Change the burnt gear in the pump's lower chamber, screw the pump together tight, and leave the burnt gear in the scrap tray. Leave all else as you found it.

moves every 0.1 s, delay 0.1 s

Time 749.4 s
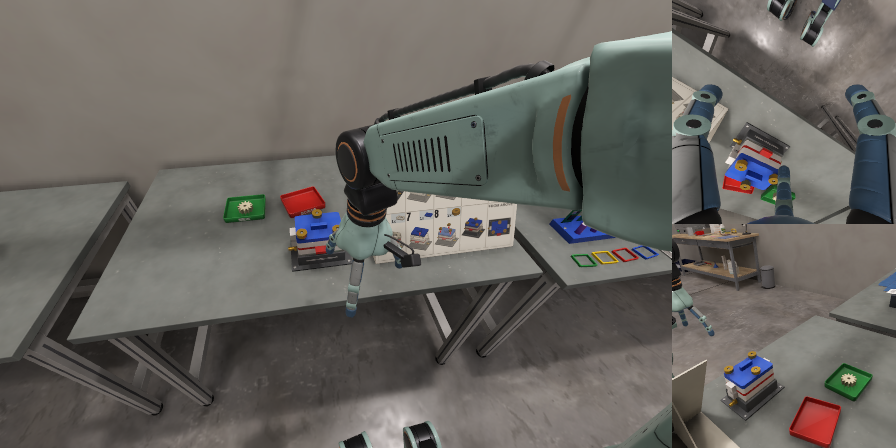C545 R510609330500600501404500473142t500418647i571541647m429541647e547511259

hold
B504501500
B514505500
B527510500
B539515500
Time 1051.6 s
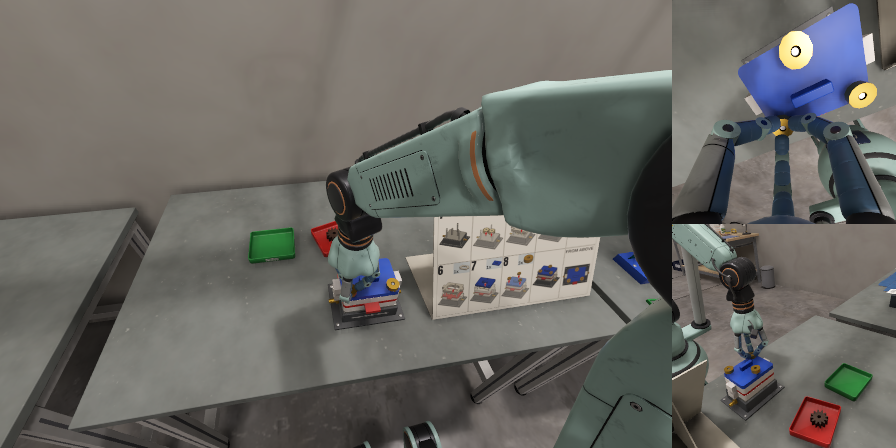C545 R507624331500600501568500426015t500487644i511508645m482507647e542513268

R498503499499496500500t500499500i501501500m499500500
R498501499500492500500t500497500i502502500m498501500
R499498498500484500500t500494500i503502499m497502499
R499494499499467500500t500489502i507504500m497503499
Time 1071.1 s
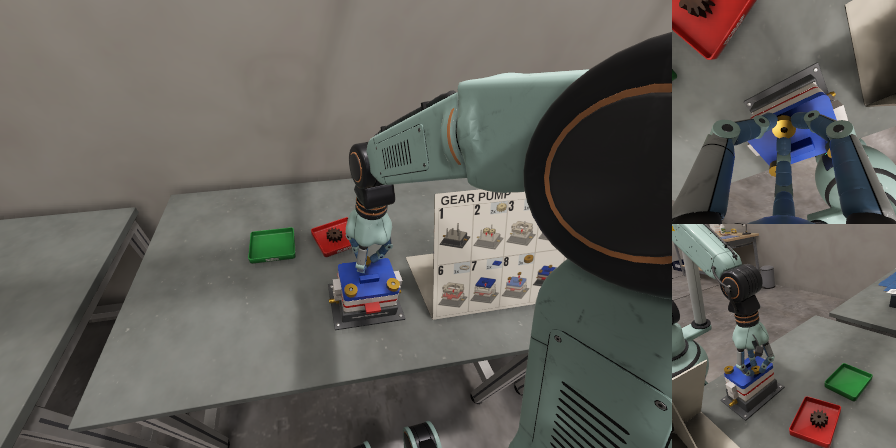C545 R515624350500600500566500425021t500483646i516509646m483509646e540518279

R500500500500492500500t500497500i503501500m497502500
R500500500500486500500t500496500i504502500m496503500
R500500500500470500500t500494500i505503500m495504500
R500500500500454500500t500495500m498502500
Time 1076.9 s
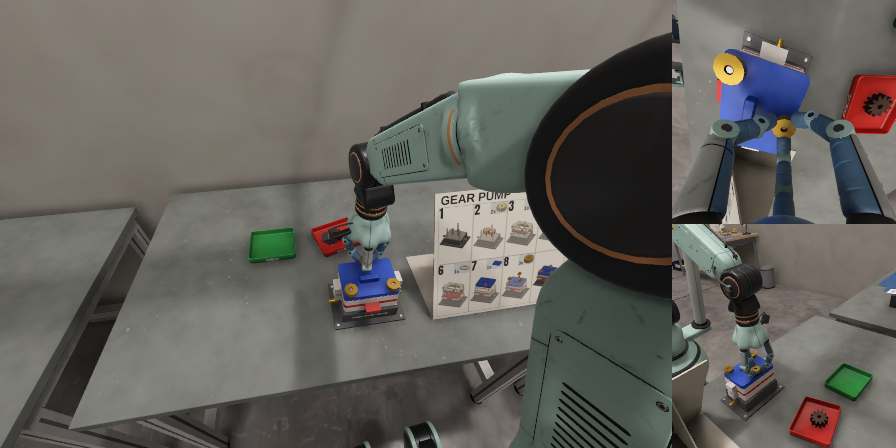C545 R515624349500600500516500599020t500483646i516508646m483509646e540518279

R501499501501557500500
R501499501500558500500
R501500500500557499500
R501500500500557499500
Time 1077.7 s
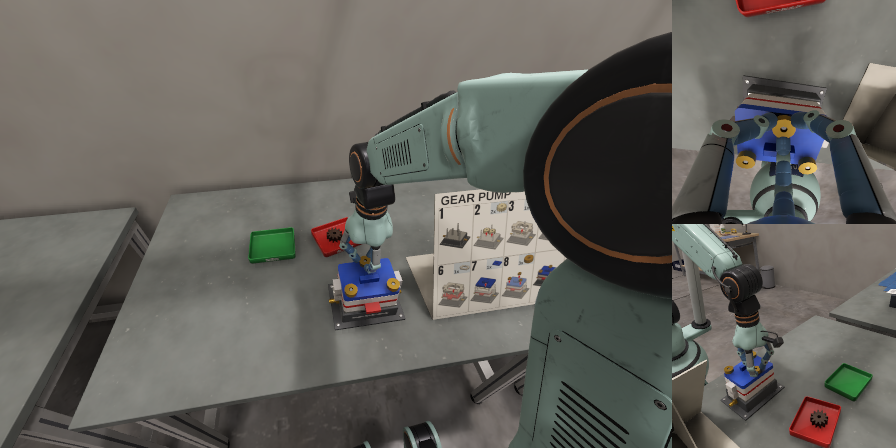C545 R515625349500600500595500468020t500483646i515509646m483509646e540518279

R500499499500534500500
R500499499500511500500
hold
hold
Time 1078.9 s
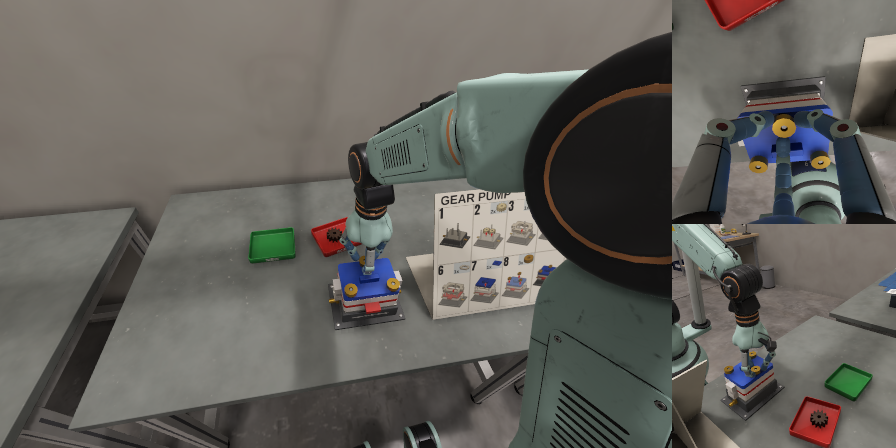C545 R515624349500600500593500464030t500477646i519512646m479511647e540518279

R500500500500446501500m500501500
R500500500500446500500
R500500500500446500500
R500500500500446501500
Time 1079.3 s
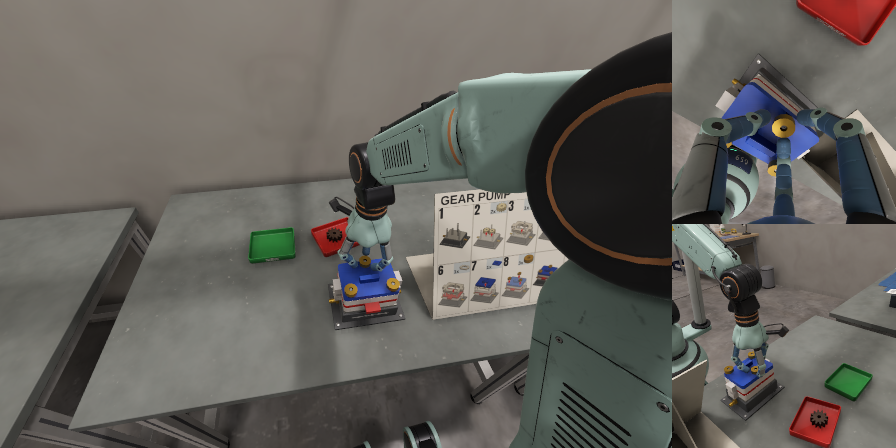C545 R515624349500600500589500545035t500474647i522513646m478512647e540517279

R500500500500447501500
R500500500500446500500
R500500501500446500500
R500500501500447500500
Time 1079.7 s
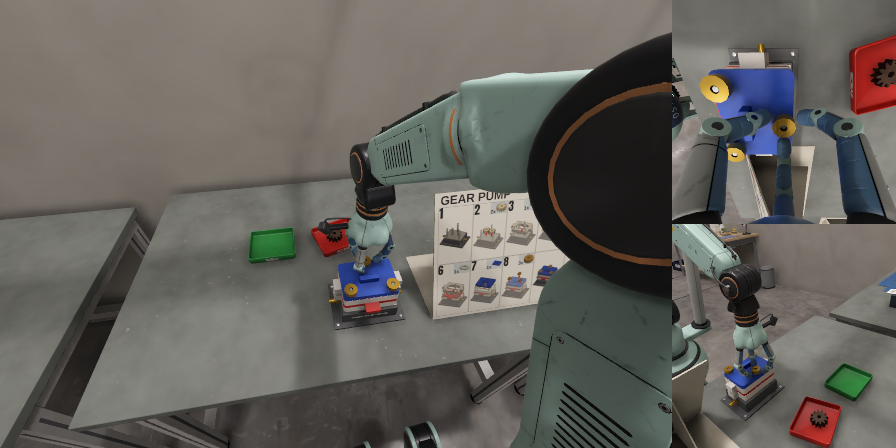C545 R515624349500600501526500596035t500474646i522513646m478513647e540517279

R500500500500446500500
R500500500499446500500
R500500500499446500500
R500500500500445500500
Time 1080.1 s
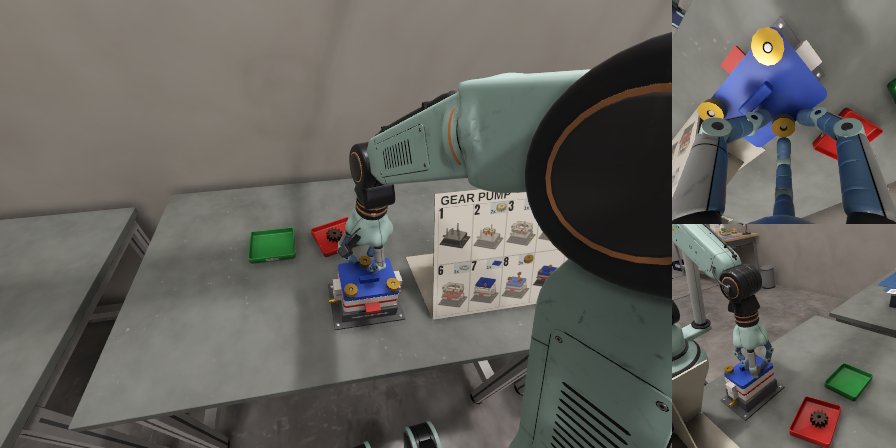C545 R515624349500600500448500585035t500474647i522513646m478513647e540518279

R500500500500446501500
R500500500500446501500
R500500500500447500500
R500500500500447500500
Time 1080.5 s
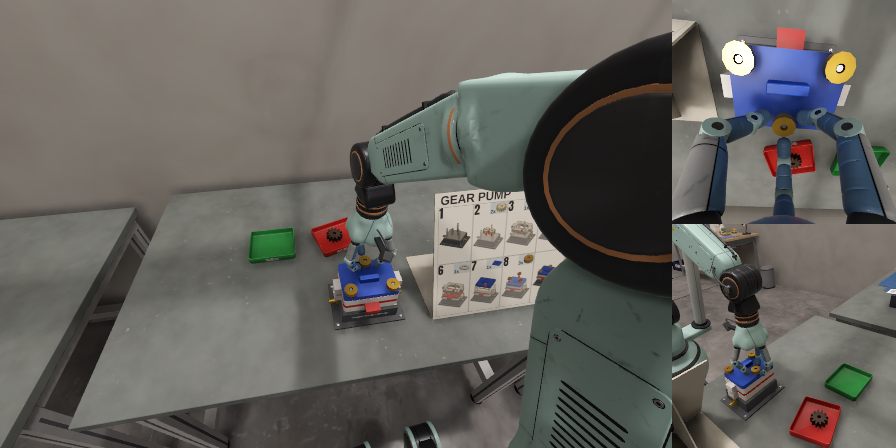C545 R515624350499600500402499518035t500474647i522513646m478513647e540518279

R500500500500445500500
R500500500500445500500
R500500499500446500500
R500500500500446500500
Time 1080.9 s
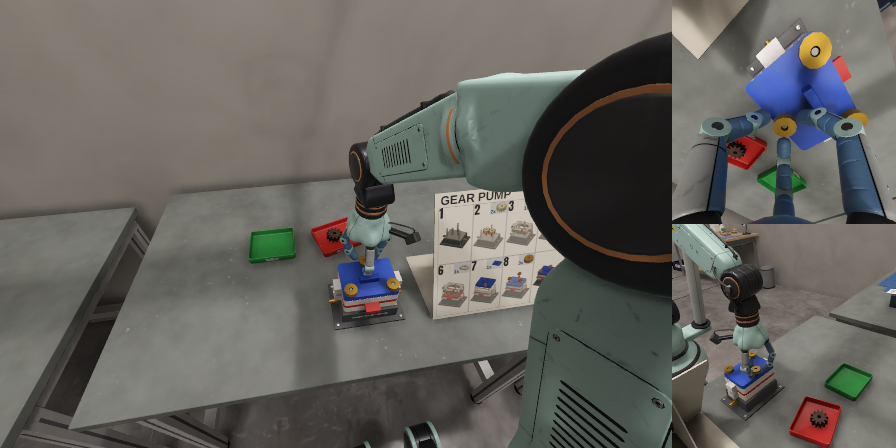C545 R515624350500600500421500439035t500474647i522513646m478513647e540518279

R500500500500446501500
R500500500500450501500
R500500500500468500500
R500500500
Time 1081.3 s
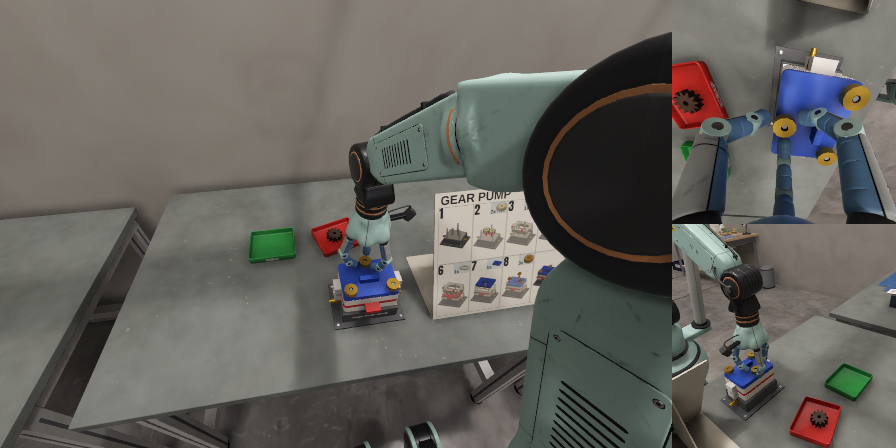C545 R515624349500600500488500401035t500474647i522513646m478513647e540518279

R500500500500499500500
hold
Rt500505500i496498500m504498500
hold
R500500500500501500500t500505500i496498500m504498500
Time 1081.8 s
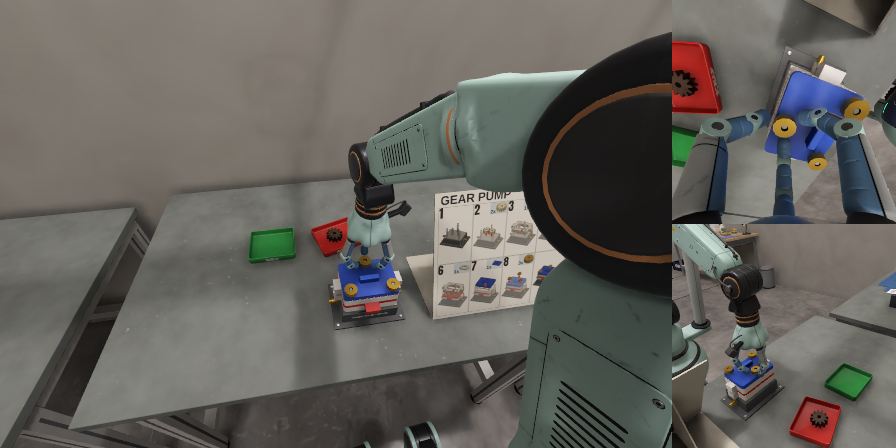C545 R515624349500600500498500400034t500475647i522513646m478512647e540518279

R500500500500502500500t500505500i496498500m504497500
R500500500500503500500t500505500i496497500m504497500
R500500500500504500500t500502500i500499500m505497500
R500500500500507500500t500504498i494497497m506497497
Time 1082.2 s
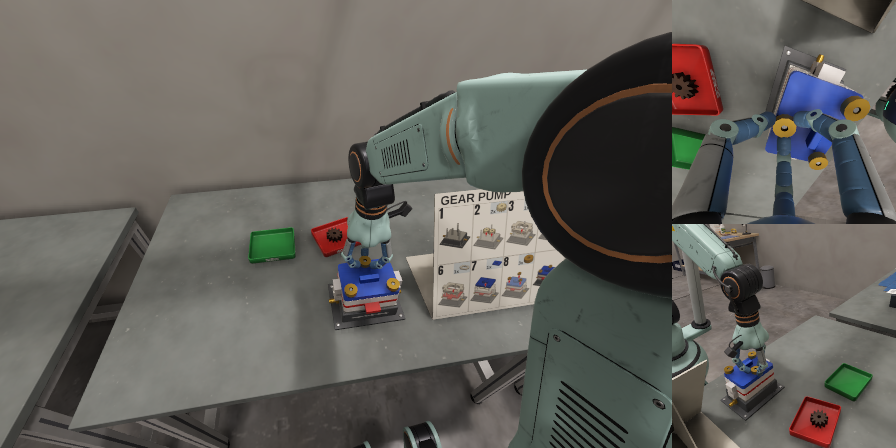C545 R515624349500600500495500400024t500481647i518510647m482510647e540518279

R500500500500516500500t500511494i485492492m514492492
R501500500500525500500t500513493i482491490m516490490
R501500500500539500500i483492491m515490491
R500500500500552499500
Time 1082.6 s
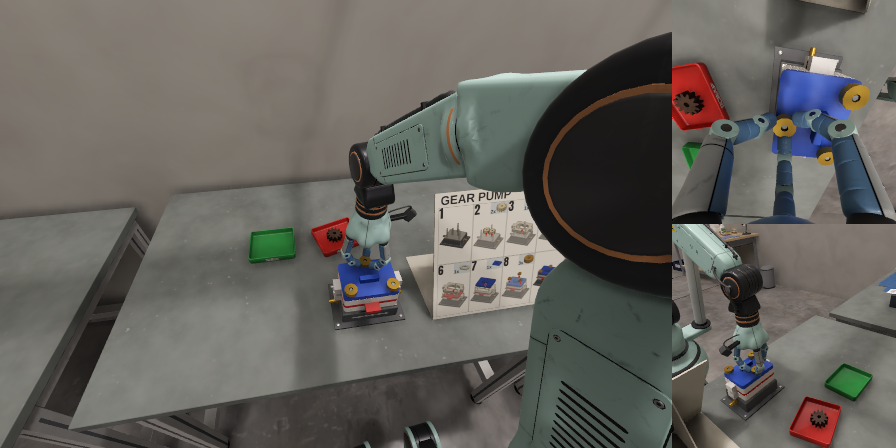C545 R515625349500600500472500404021t500482646i517509646m484510647e540518279

R500500500500555499500t500513494i481491490m517489489
R500500500500557500500t500515493i479490489m519487488
R500499500500558500500t500517492i477489487m521486486
R500499500500557499500i477490487
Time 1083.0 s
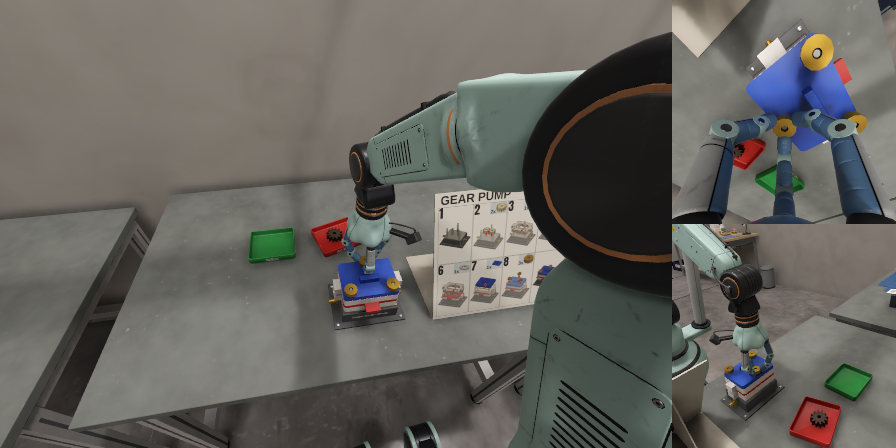C545 R515625349500600500410500456021t500482646i517509646m484510646e540518279

R500500500500558499500
R500500501500557500500
R500499501500557500500
R500499501500557500500
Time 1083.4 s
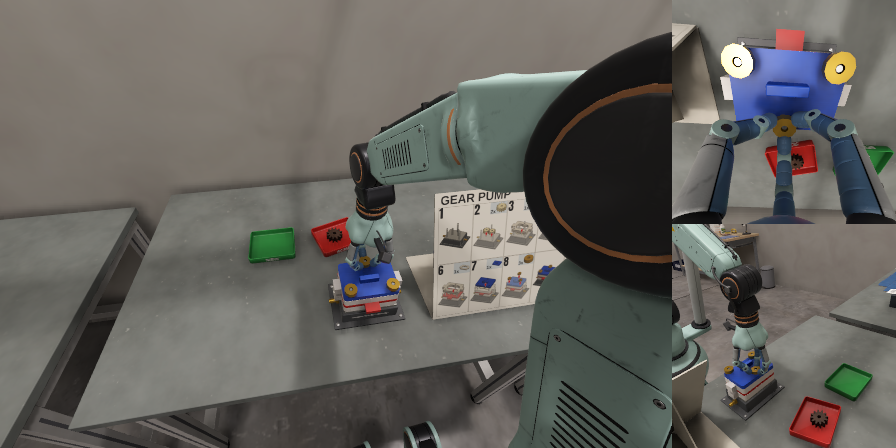C545 R515625349500600500408500540020t500482646i517509646m484509646e540518279

R500500501500557500500
R500500501500558499500
R500499501500557499500
R500499501501557500500
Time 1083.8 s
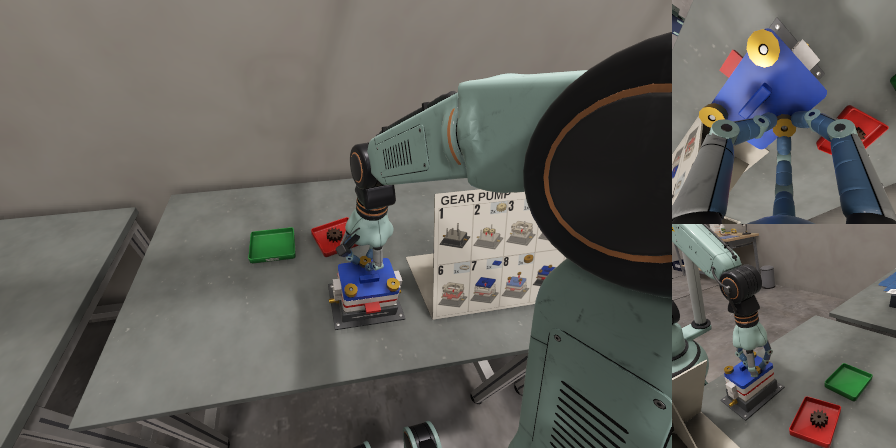C545 R515625349500600500472500596020t500482646i517508646m484509646e540518279

R500500501501557500500
R501500501500557500500t500517491i477492487
R501500501500556500500
R500500501500556499500
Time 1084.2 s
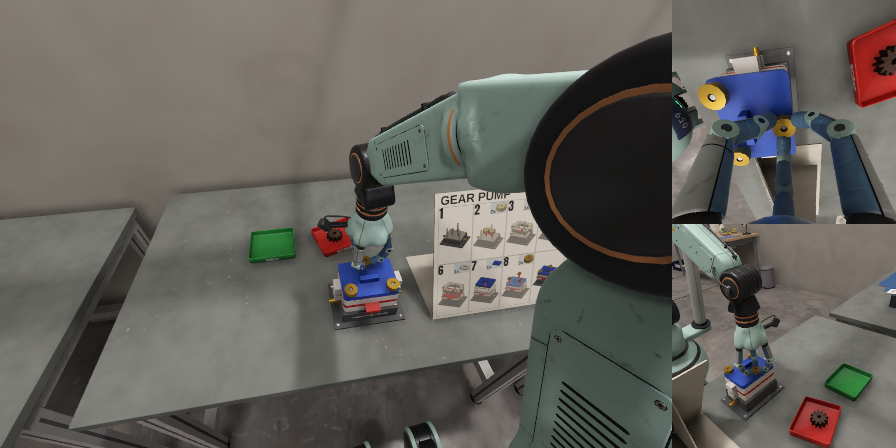C545 R515625349500600500556500583020t500482646i516508646m484509646e540518279

R501499500500558499500
R501499500500557500500
R501500500501557500500
R501500500500557499500
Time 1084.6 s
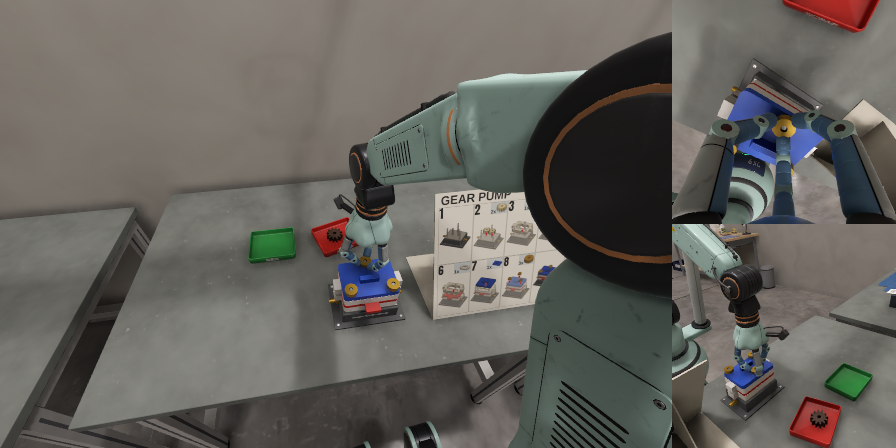C545 R515625349500600500599500510020t500482646i516509646m483509646e540518279

R501499500500558499500
R500500500500553499500
R500500499500533500500i479490488
R500499500500512500500
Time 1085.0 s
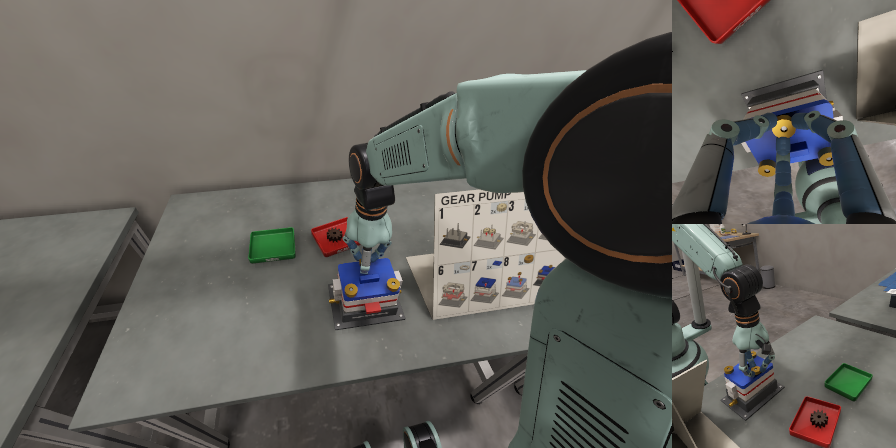C545 R515625349500600500574500433020t500483646i515510646m483509646e540518279

hold
Rt500514493i482492490m520489488
Rt500509496i489495495m513493494
R500499499500498500500t500503499i496498499m504498499
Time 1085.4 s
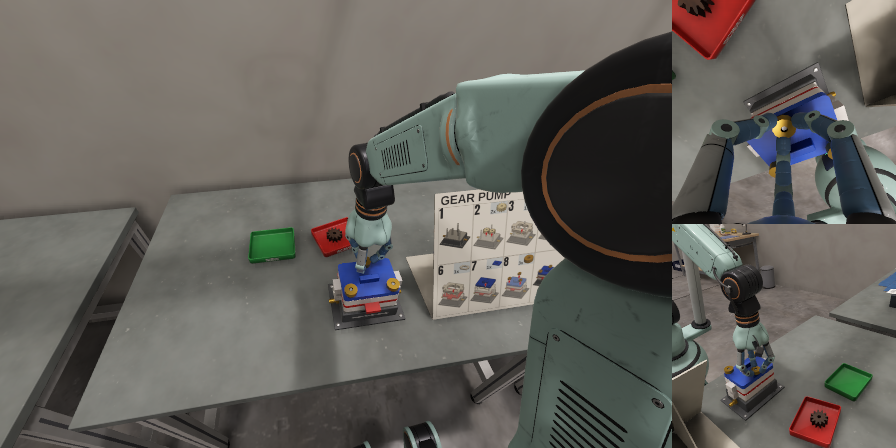C545 R515625350500600500566500425021t500483646i516510646m483509646e540518279

R500500499500496500500t500499500i501500500m499500500
R500500500500492500500t500497500i502501500m498501500
R500500500500486500500t500496499i504502499m496503499
R500500500500470500500
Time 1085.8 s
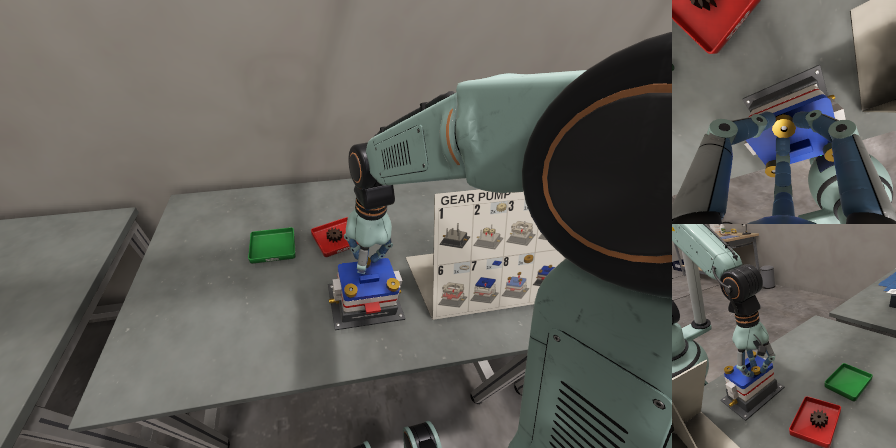C545 R515625350500600500573500432026t500480646i518511646m481509647e540518279

R500500500500453500500t500498500i502501500
R500500500500447501500t500498500i502501500m499501500
R500500500500447501500t500498501i502501501
R500500500500446500500
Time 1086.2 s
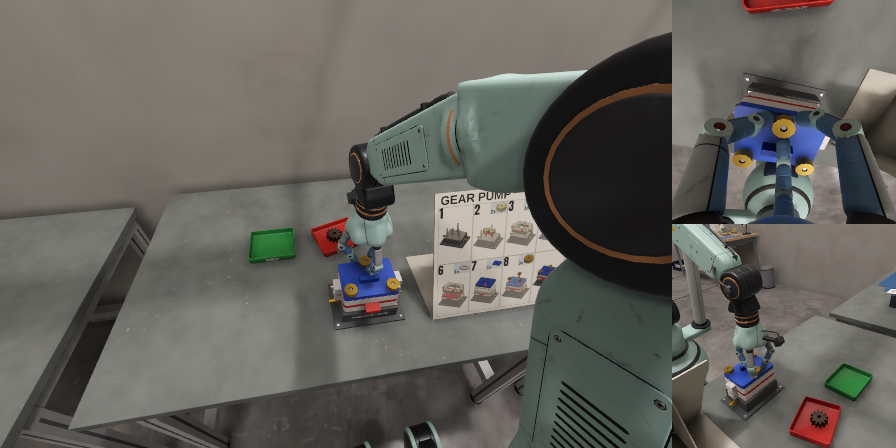C545 R515625349500600500600500494032t500476646i520512646m478512646e540518279

R500500500500445500500t500499501m500501501
R500500500500445500500t500499500
R500500500500446501500
R500500500500445501500
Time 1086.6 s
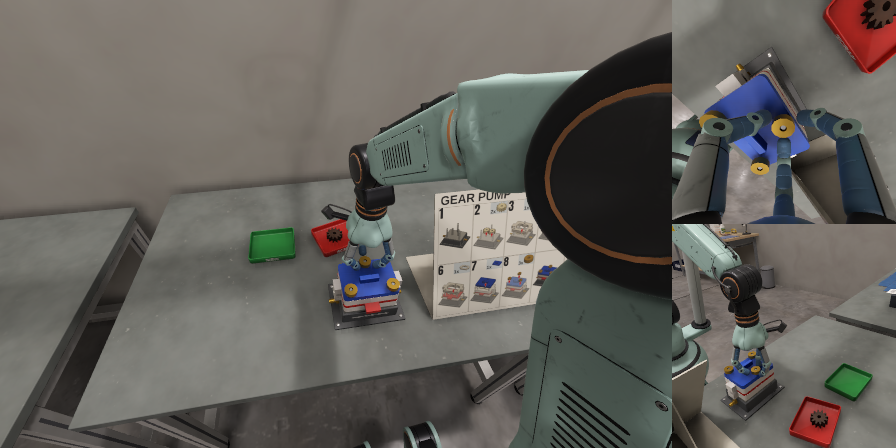C545 R515625349500600501571500570034t500475647i522513646m478513647e540518279

R501500500500446500500
R500500500500446500500
R500500500499446500500
R500500500500446500500
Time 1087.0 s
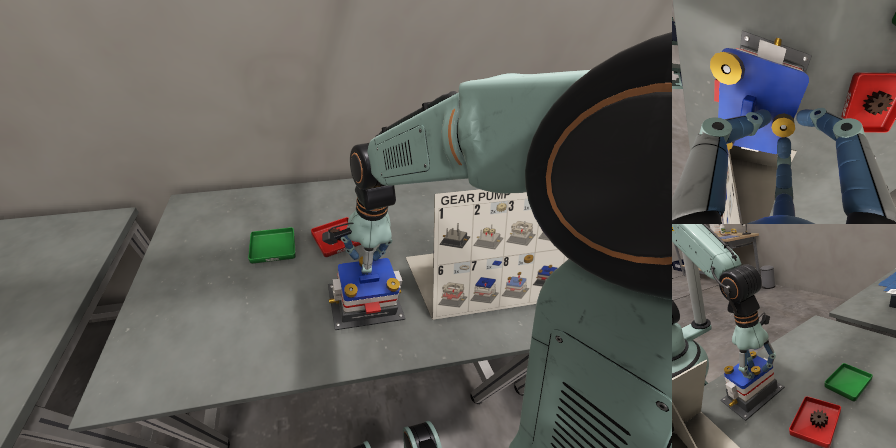C545 R515625349500600500496500600035t500475646i522513647m478513647e540517279

R500500500500445500500
R500500500500445500500
R500500500500445500500
R500500500500446500500
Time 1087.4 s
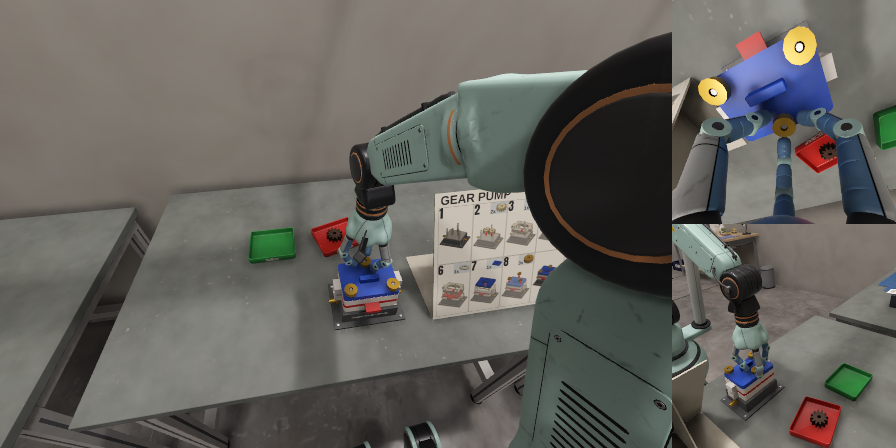C545 R515625349500600500423500564035t500475646i522513647m478513647e540518279

R500500500499447500500
R500500500499446500500
R500500500500445501500
R500500500500446501500
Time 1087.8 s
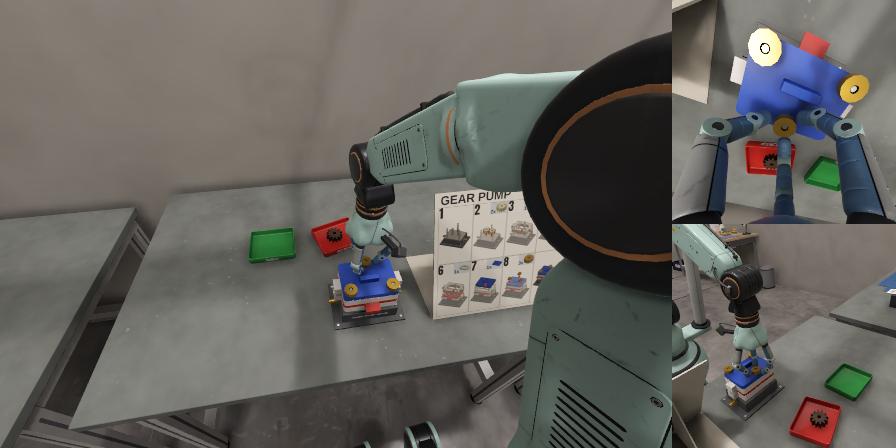C545 R515625349500600499401500488035t500475646i522513647m478513647e540518279

R500500500500445500500
R500500500500446500500
R500500500500445500500
R500500500500446501500
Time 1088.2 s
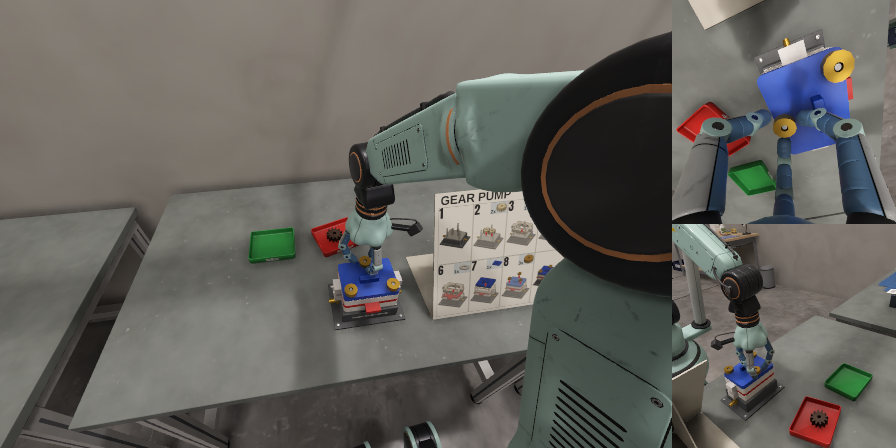C545 R515625349500600500443500418035t500475646i522513647m478513647e540518279

R500500500500450501500
R500500500500469500500
R500500500500489500500
hold
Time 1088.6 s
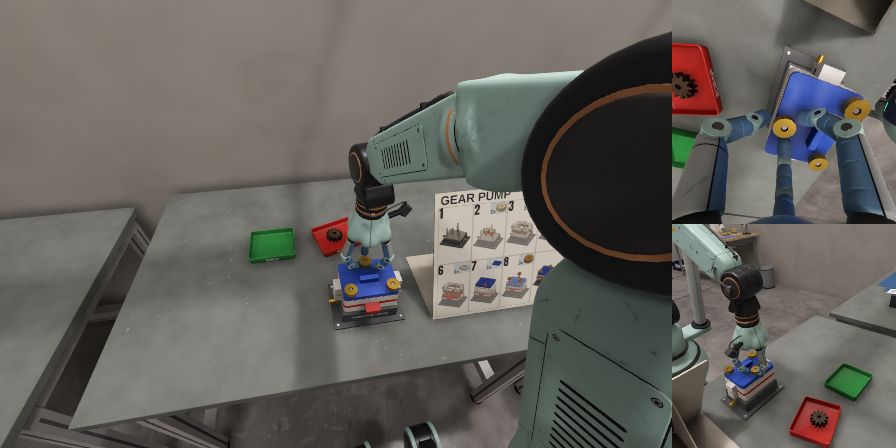C545 R515625349500600500498500400035t500475646i522513647m478513647e540518279

hold
Rt500505500i496497500m505497500
hold
R500500500500502500500t500505500i496497500m505497499
R500500500500503500500t500505500i496497500m505497499
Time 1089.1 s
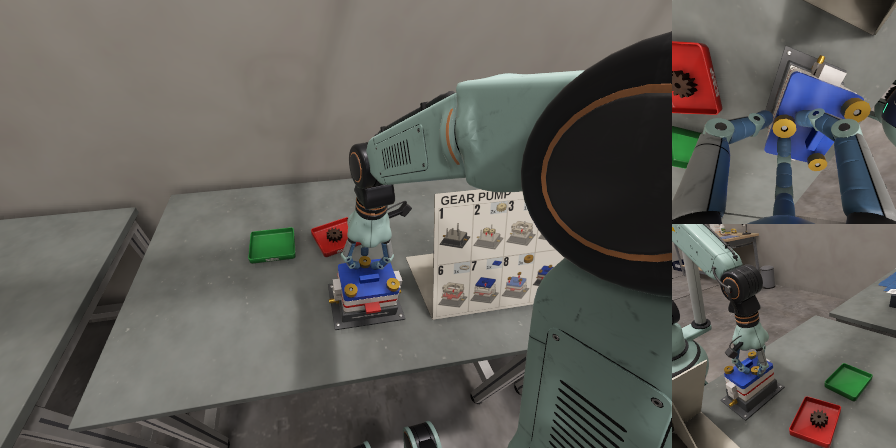C545 R515625349500600500498500400028t500478646i519511647m481511647e540518279

R500500500500504500500t500505500i496498500m501499500
R500500500500507500500t500501499i498499499m502499499
R500500500500516500500t500509495i487493493m514492493
R500500500500525500500t500516491i478488486m523486486
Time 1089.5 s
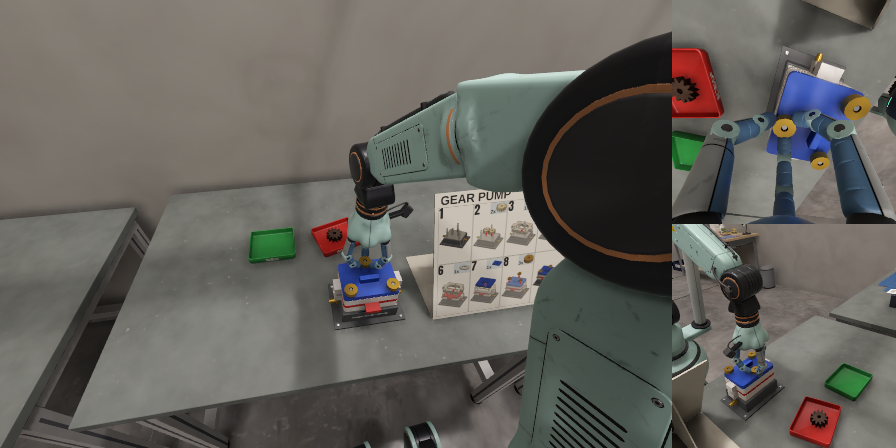C545 R515625349500600500490500400024t500481647i518510647m482511647e540518279

R500500500500538499500t500517492i477489486m523485486
R500500500500549499500t500516492m521486486
R500499500500553500500t500518490i474489484m524484483
R500499500500555500500t500520489i472488482m526482481
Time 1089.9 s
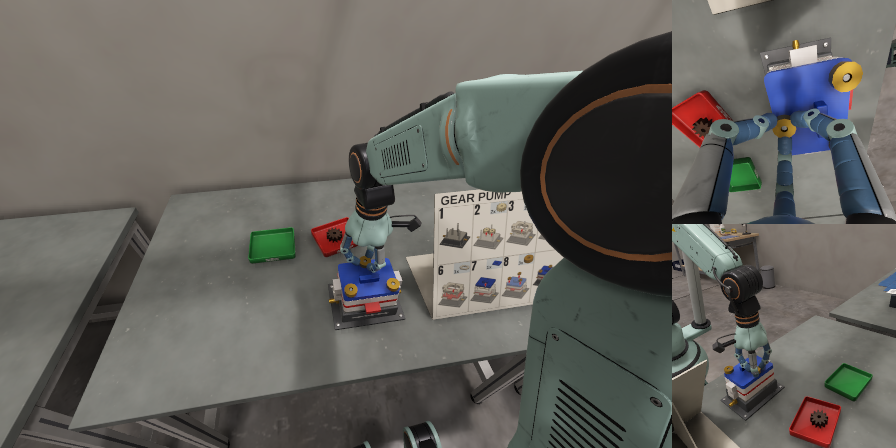C545 R515625349500600499440500420020t500483646i517507646m485510646e540518279

R499499500500554499500t500522487i469487479m529481478
R499499501500554499500
R500499501500554500500
R500499501500555500500
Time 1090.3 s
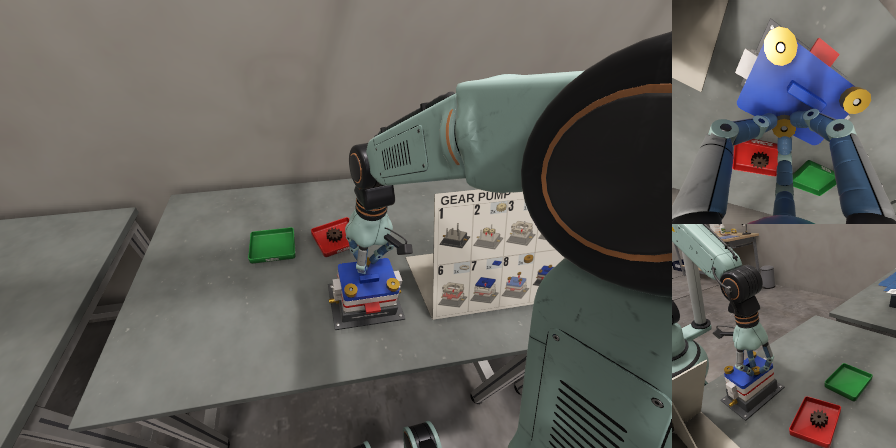C545 R515625349500600499400500491020t500483645i516507646m485510646e540518279

R500499501500555499500
R500499501500555499500
R500499501500555500500
R500499501500553500500i469489479m528480478
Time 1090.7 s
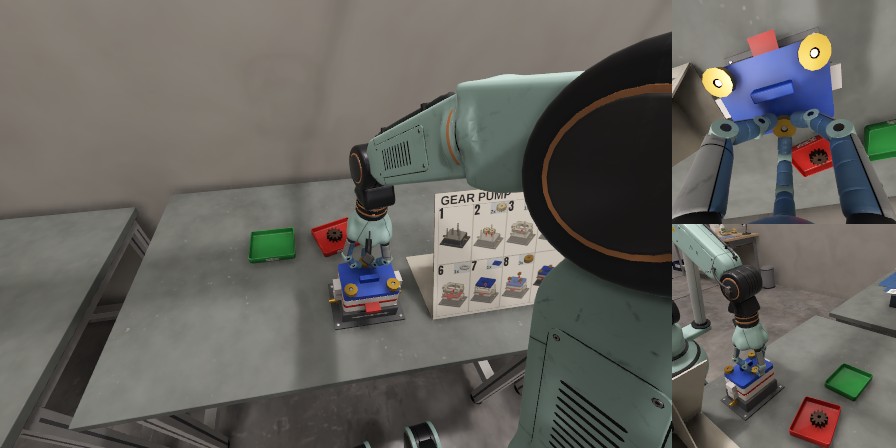C545 R515625349500600500427500568020t500483645i516507646m485510646e540518279

R500499501500555500500
R500499501500555499500
R501499501500555499500
R501499501501555500500
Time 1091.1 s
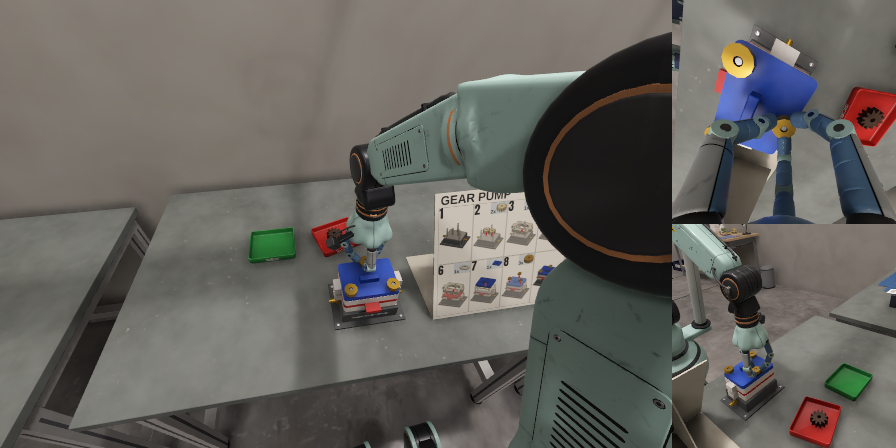C545 R515625349500600500500500600020t500483645i516508645m484510646e540518279

R501499501501554500500
R501499501500555500500
R501499500500554500500
R501499500500554500500
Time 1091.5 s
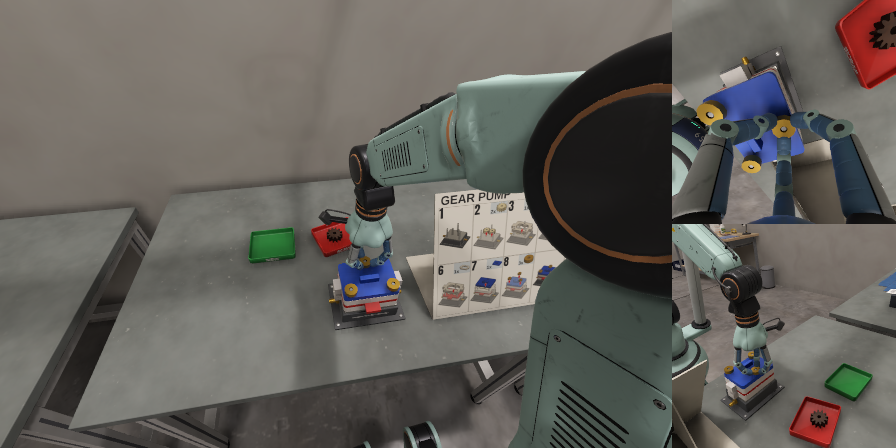C545 R515625349500600500574500567020t500483645i516508645m484509646e540518279

R501499500500555499500
R501499500500555499500i469490480
R501499500500555500500
R501499500500555500500m528478477
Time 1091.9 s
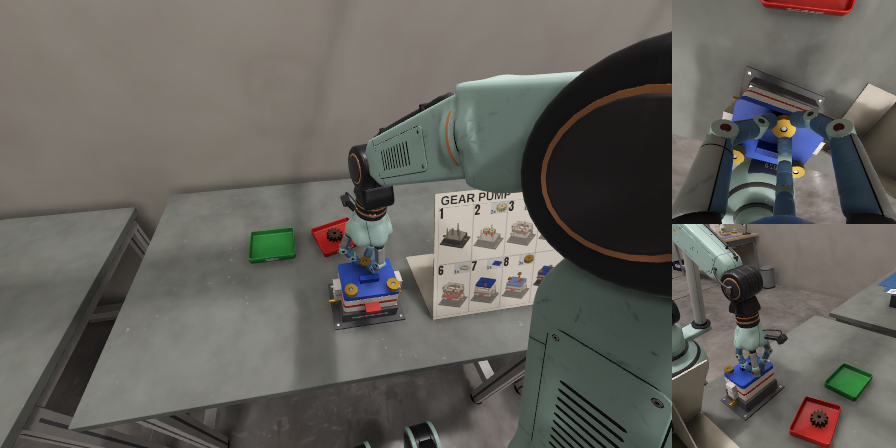C545 R515625349500600500600500491020t500483645i516507645m485511646e540518279

R501499500500556499500t500522488i467493480m527477477
R501499500500552499500i466495480m525474477
R501499500501532500500i465497480m524472477
R501499500501512500500m522469477
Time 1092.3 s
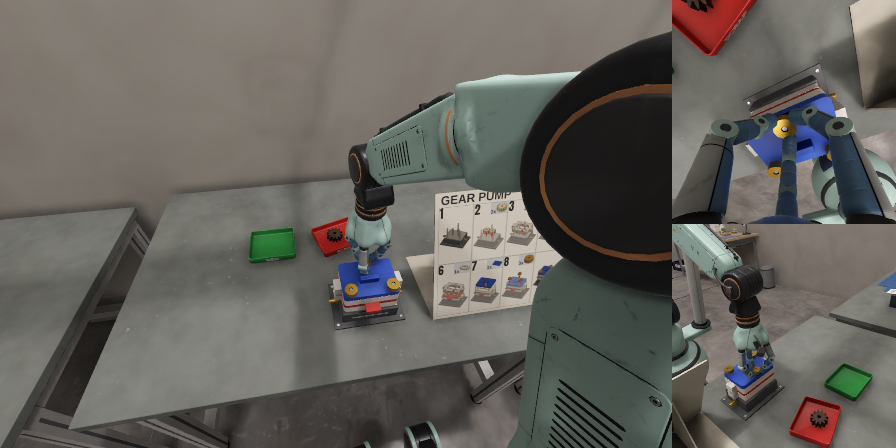C545 R515625349500600500563500422021t500483645i518504645m489516645e540518279

Ri467498481m520468477
Ri469499482m520467477
Rt500517491i476496487m519474483
R498499499500498500500t500506497i492499497m507492496
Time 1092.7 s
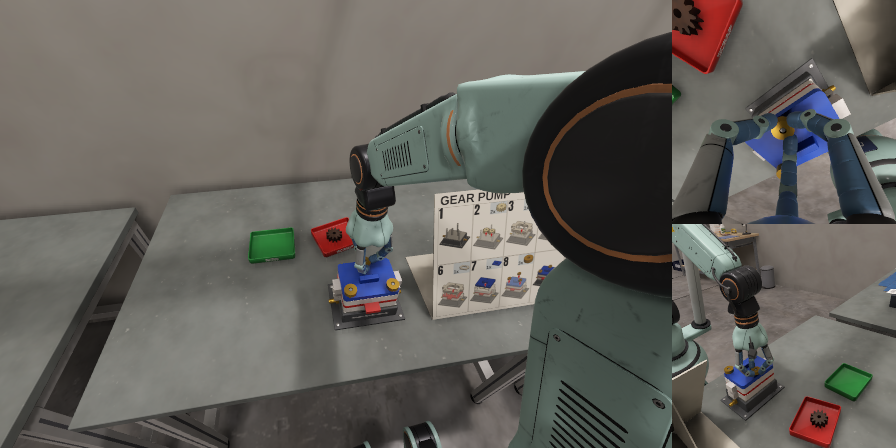C545 R516625350500600501554500416019t500483645i514504645m489516646e540518279

R498499499500496500500t500499500i501500500m500501500
R498500499499492500500t500497500i502501500m498501500
R499500499499486500500t500496500i503502500m496502500
R499500499500472500500t500494500i505506500m493500500
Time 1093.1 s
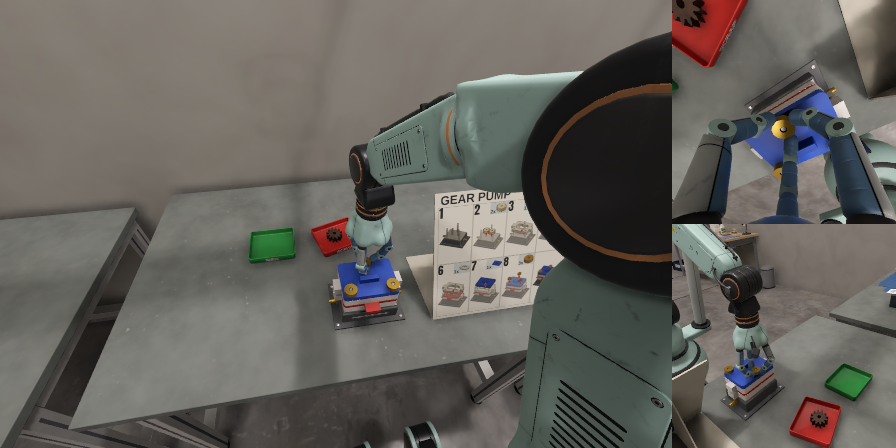C545 R515625349500600500561500421025t500479646i518505646m487518646e540518279

R499500499500459500500t500494500i505508500m492497500
R500500500500453500500t500497501i504507501m494496501
R500500501500453501500t500500501i501503501m496497501
R500500500500454501500
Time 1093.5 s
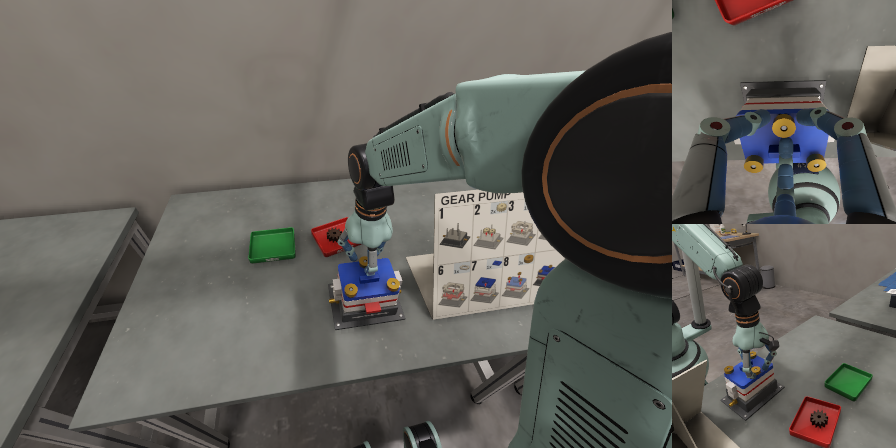C545 R515625349501600500595500470035t500474646i523513646m480514646e540518279

R500501500500456500500m499499500
R500500500500472500500
hold
R500500500500499500500
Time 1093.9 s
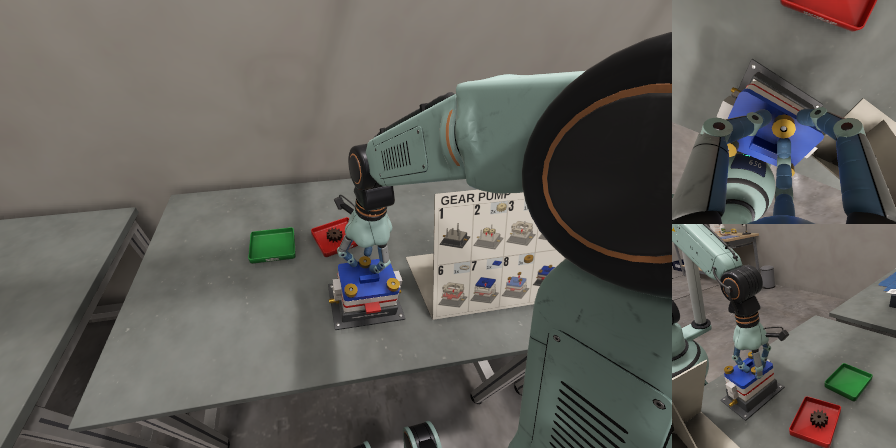C545 R515625349500600500598500520035t500475647i522513646m478513647e540518279

hold
Rt500505500i496498500m504498500
hold
Rt500506500i496498500m504498500
Rt500506500i496498500m504497500
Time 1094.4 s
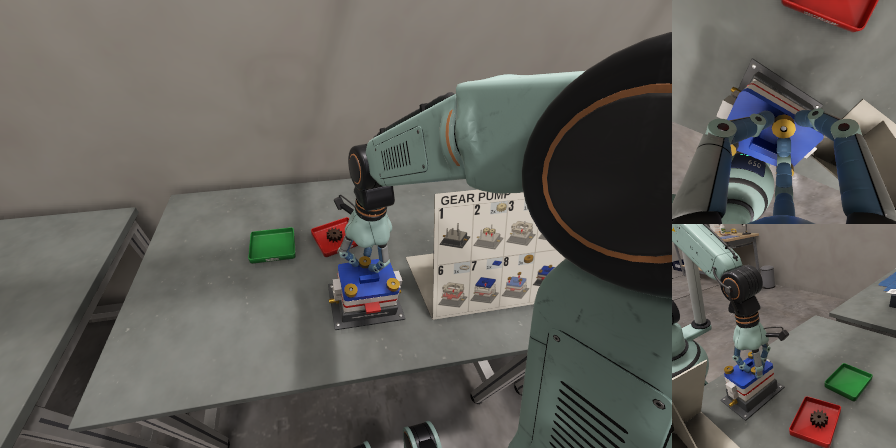C545 R515625349500600500598500521027t500479647i519511647m481511647e540518279

Rt500506500i496498500m504497500
Rt500500499i496498500m500500499
Rt500507497i494496497m507496496
Rt500516491i482489489m519488488
Rt500521490i478487486m524486486
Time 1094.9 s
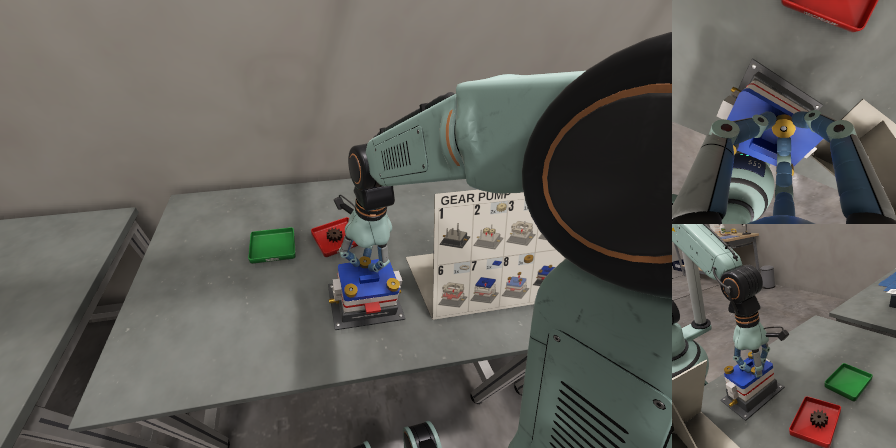C545 R515625349500600500598500520023t500481647i516510647m482510646e540518279

hold
Rm521486487
R501499500500505500500
R501499500500512500500
R501499500500527500500
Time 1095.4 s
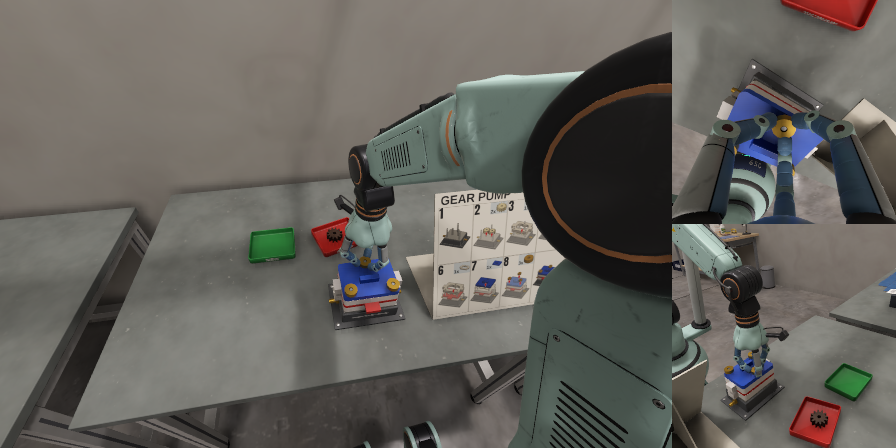C545 R515625349500600500598500518021t500482647i516509646m484511646e540518279

R500500500500542500500t500522488i476487484m522483485
R500500501500549500500t500524486i471488481m523479482
R501499502500551499500t500526485i466489478m523477481
R501500501500551499500t500526485i465492478m521475481
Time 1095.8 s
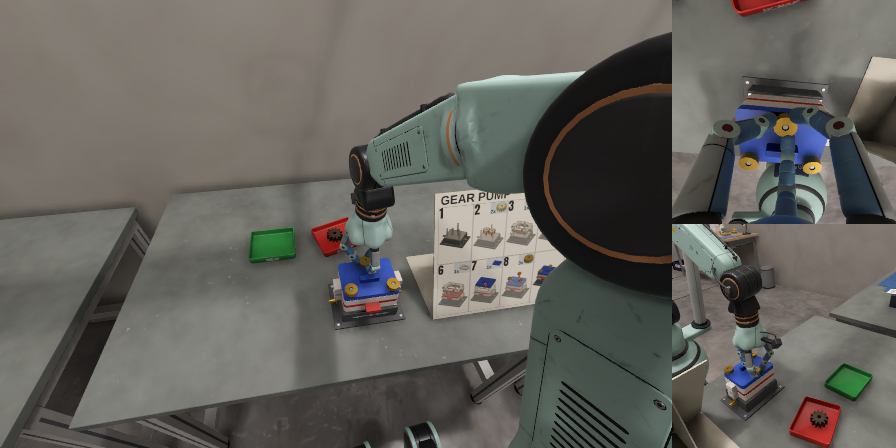C545 R515625349500600500593500464020t500483646i519503646m488513645e540518279

R501499500500546499500t500523487i470499483m517473483
R501499499500530500500t500524486i467501482m518468480
R502499499500511500500i467505483m515465480
R500498498t501525485i470508485m514462480
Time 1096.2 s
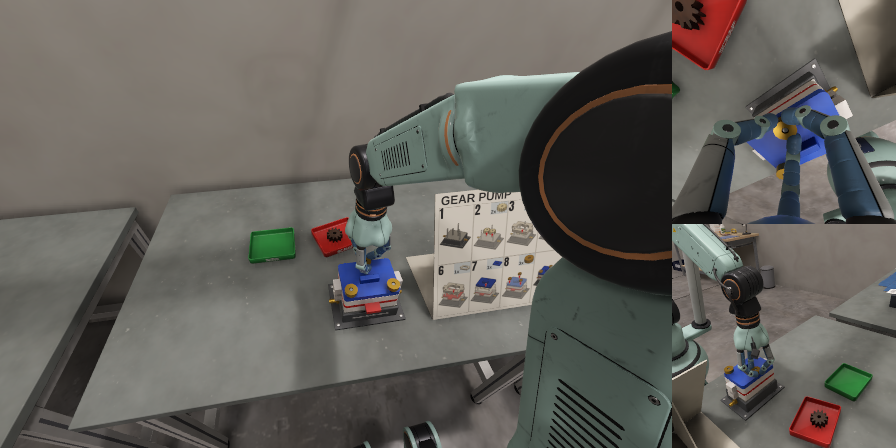C545 R515626350500600500555500416018t500484646i515496643m493519644e540518279

Rt501525485i472510486m514461479
Rt501520489i478507490m517470482
Rt500507497i494500497m506492496
Rt500499500i501500500m499500500
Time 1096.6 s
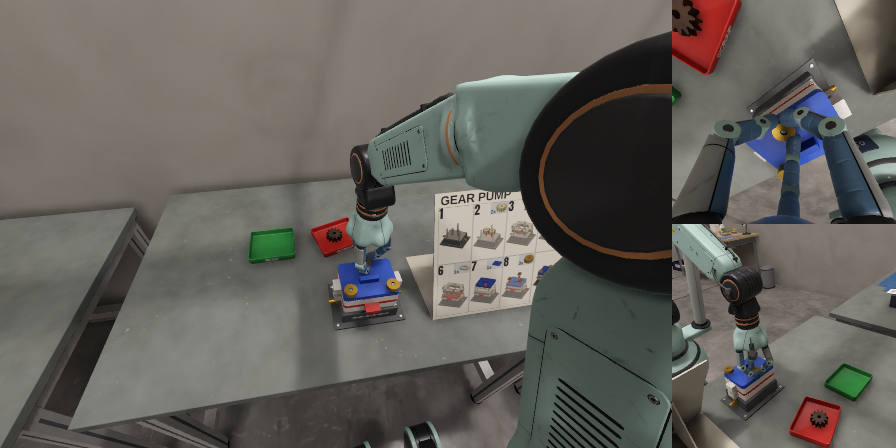C545 R516626350500600500553500415018t500484646i514495643m492519644e540518279

Rt500497500i502502500m497501500
Rt500495500i503503500m495501500
Rt500483500i515516502m482506501
Rt500478499i522522502m477502501
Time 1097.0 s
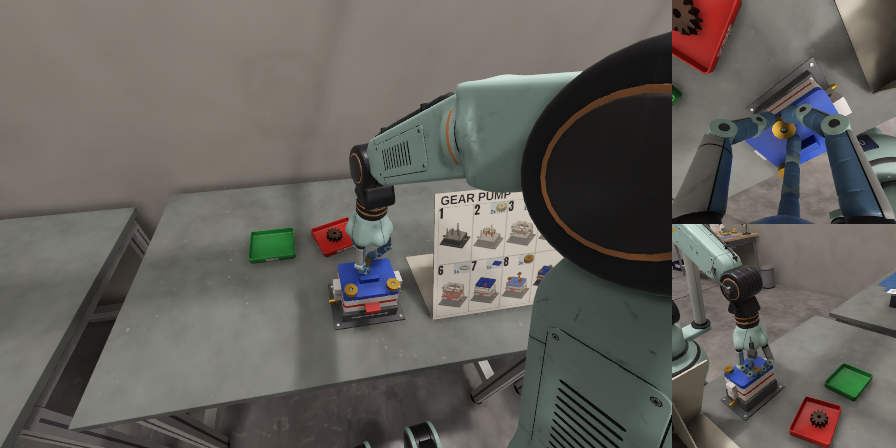C545 R515625350500600500553500415026t500479646i518496643m489520644e540518279

Rt500485500i519526502m481500502
Rt500495500i507513501m488498501
Ri499504501m494499501
hold
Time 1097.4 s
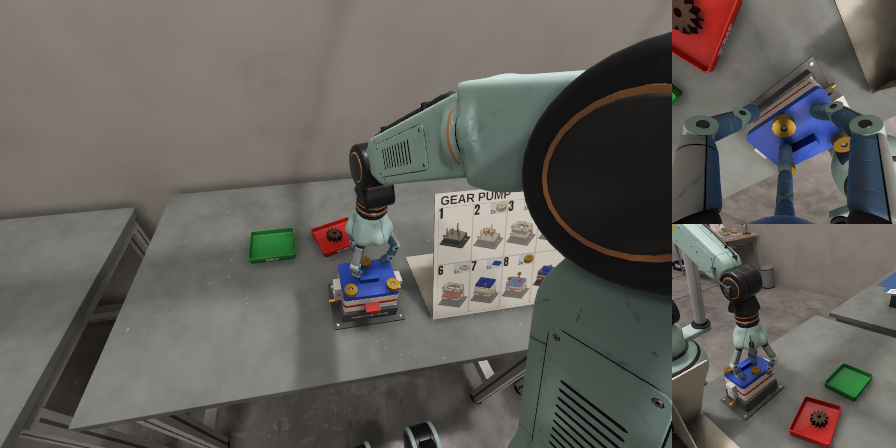C545 R515625349500600500553500415062t500461646i536520646m469519646e540518279

Ri497499501
R500500500m499501501
R500495500i499500500
R500488499
